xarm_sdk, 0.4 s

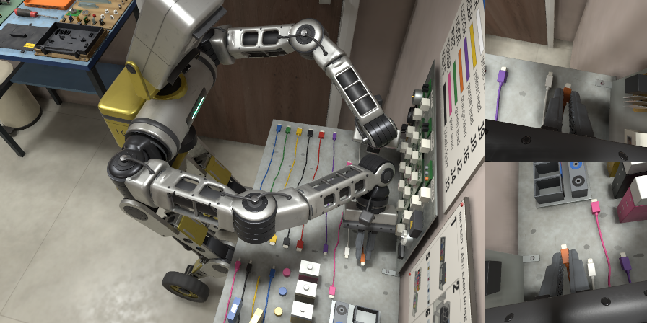R 574 -177 45, 9 -56 -82, -99 -16 0, 10. L 547 168 51, -1 57 -82, 100 1 0, 10. Base. Camera 491 -594 939, -25 53 -81, 94 32 -8
right.set_servo_cartesian([574.4, -176.7, 44.7, -179.8, -34.8, -81.0])
right.set_gripper_position(77)
left.set_servo_cartesian([546.7, 167.6, 50.7, -180.0, -35.0, 90.8])
left.set_gripper_position(78)
base.move(0.0, 0.0, 0.0)

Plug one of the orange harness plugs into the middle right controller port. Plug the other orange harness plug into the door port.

right.set_servo_cartesian([574.5, -165.7, 45.4, -179.7, -34.8, -54.6])
right.set_gripper_position(0)
left.set_servo_cartesian([548.3, 152.6, 102.8, -180.1, -35.0, 63.9])
left.set_gripper_position(0)
